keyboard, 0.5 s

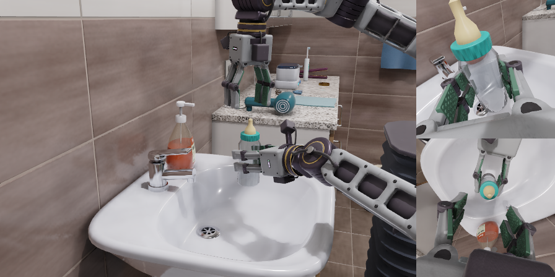R 91 182 879, -3 100 2, -88 -1 -47, 72. L 98 322 863, -54 26 80, 83 -1 56, 49. Camera 1246, 0 30 95, 100 0 0

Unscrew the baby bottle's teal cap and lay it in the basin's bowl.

R> d3 f7 s15 k1 e17 l1 L> w1 x19
